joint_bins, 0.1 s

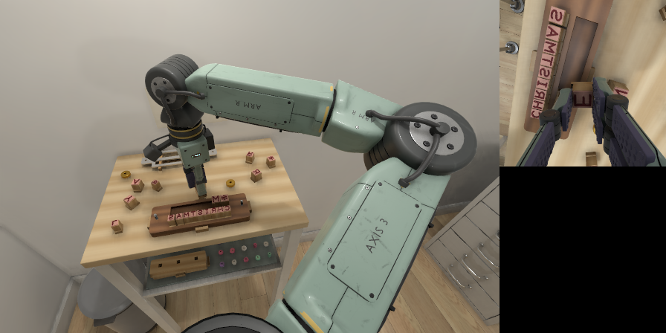R joints 60 110 -73 120 -65 94 -43, 614 34 82, 0 0 -100, 96 29 0, 21. Torso joints 580. Base. Camera 238 -16 475, 72 -14 -68, -19 -98 0

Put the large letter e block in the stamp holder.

130 130 128 129 130 126 140 38 128 128 128 128
